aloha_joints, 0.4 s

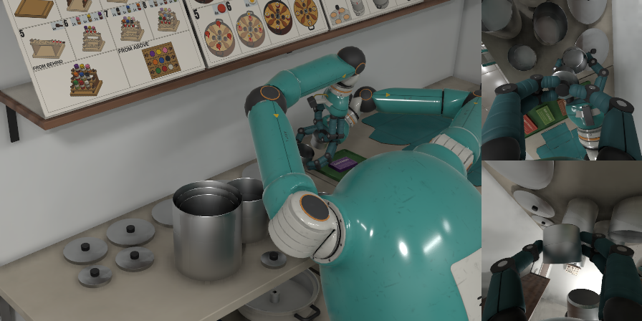R joints 50 93 -23 112 -42 48 4, 491 -213 132, 21 81 -55, -94 0 -35, 51, tips 0 -35 145, 12 34 146, -12 34 147. L joints 144 8 -74 68 -86 96 71, 430 -215 217, 29 2 -96, 90 -35 27, 12, tips 0 18 129, 12 -10 131, -12 -12 131. Torso joints 367. Base. Camera -751 1185 1110, 64 -60 -47, -68 -73 1
[2.515, 0.134, -1.293, 1.193, -1.499, 1.670, 1.248, 0.10, 0.000, 0.018, 0.129, 0.012, -0.010, 0.131, -0.012, -0.012, 0.131, 0.864, 1.626, -0.398, 1.953, -0.742, 0.837, 0.076, 0.41, 0.000, -0.035, 0.145, 0.012, 0.034, 0.146, -0.012, 0.034, 0.147, 0.367, 0.000, 0.000, 0.000]

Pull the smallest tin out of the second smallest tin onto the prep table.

[2.438, 0.061, -1.259, 1.049, -1.399, 1.687, 1.171, 0.00, 0.000, 0.008, 0.126, 0.012, 0.001, 0.124, -0.012, 0.000, 0.124, 0.943, 1.535, -0.515, 1.867, -0.779, 0.964, 0.193, 0.29, 0.000, -0.012, 0.139, 0.012, 0.016, 0.143, -0.012, 0.015, 0.142, 0.367, 0.000, 0.000, 0.000]
